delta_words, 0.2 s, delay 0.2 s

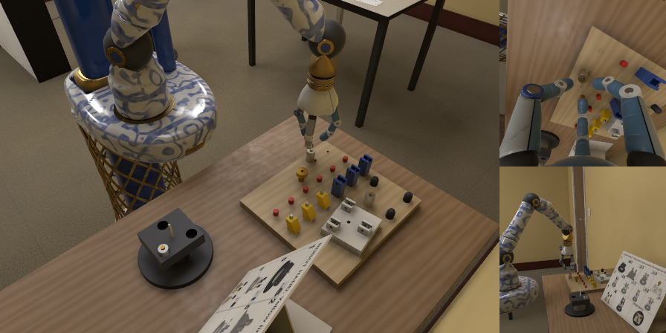R 143 602 699, -1 100 0, 62 0 -79, 35, tips 0 -25 146, 22 13 146, -22 12 146. Base. Camera 704, -1 71 71, 100 2 0

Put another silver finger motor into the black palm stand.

R right 2 down 19 tipaway 0 open 1i499499500m500500500 B500500500
